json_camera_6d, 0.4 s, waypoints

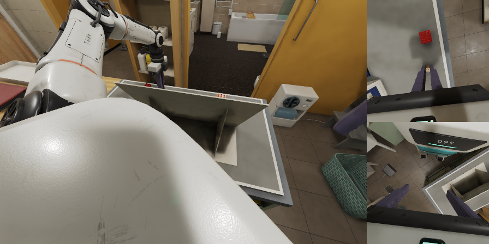R 208 41 96, 0 66 75, -58 -62 54, 128. L -127 -194 782, 0 66 75, 32 -71 63, 14. Base. Head 54 49. Camera 491, 0 -66 -75
{"right": {"position": [0.208, 0.041, 0.096], "rotation": [-0.818, 0.432, -0.380, -0.576, -0.618, 0.536], "gripper": 0.128}, "left": {"position": [-0.127, -0.194, 0.782], "rotation": [-0.948, -0.239, 0.210, 0.318, -0.711, 0.627], "gripper": 0.014}, "base": [0.000, 0.000, 0.000], "head": [0.951, 0.851]}

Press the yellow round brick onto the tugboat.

{"right": {"position": [0.208, 0.041, 0.096], "rotation": [-0.818, 0.432, -0.380, -0.576, -0.618, 0.536], "gripper": 0.128}, "left": {"position": [-0.127, -0.203, 0.772], "rotation": [-0.948, -0.239, 0.210, 0.318, -0.711, 0.627], "gripper": 0.000}, "base": [0.000, 0.000, 0.000], "head": [0.948, 0.851]}
